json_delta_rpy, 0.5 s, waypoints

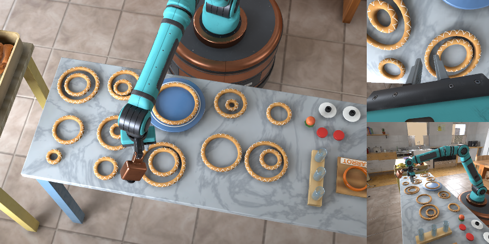R 926 -42 71, 0 0 -100, -42 91 0, 27. Camera 1485 315 1620, -41 -15 -90, -33 95 -1

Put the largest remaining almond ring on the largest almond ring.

{"arm": {"position": {"x": 44.9, "y": 7.4, "z": -30.7}, "rotation": {"roll": 0.0, "pitch": -0.3, "yaw": 0.0}}}
